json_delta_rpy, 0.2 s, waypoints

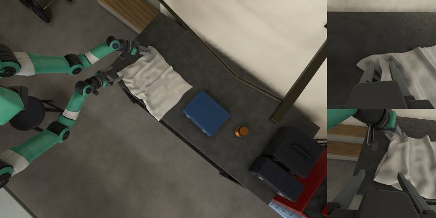R 330 292 72, 52 56 -65, 73 -68 0, 80. L 530 428 34, 76 7 -65, 37 -87 33, 36. Base. Camera 587 -144 1139, 0 19 -98, 100 -6 -1

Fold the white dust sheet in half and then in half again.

{"right": {"position": {"x": 0.0, "y": -0.1, "z": 0.4}, "rotation": {"roll": -0.2, "pitch": 0.1, "yaw": -0.1}}, "left": {"position": {"x": 0.4, "y": -9.4, "z": -0.4}, "grip": 0.17}, "base": {"forward": 0.0, "left": 0.1, "turn_left": 0.0}}
